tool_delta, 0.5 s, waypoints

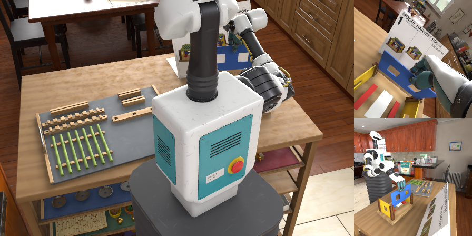R 221 853 1476, -6 99 9, -28 -10 96, 0, tips 15 41 124, 23 55 126, 3 53 125, -12 51 121, -28 50 109. Base. Camera 1076, -1 64 77, 100 2 0

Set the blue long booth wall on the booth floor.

R500499513t504530485i497479490m502493497r501496498l500500500 B500500500
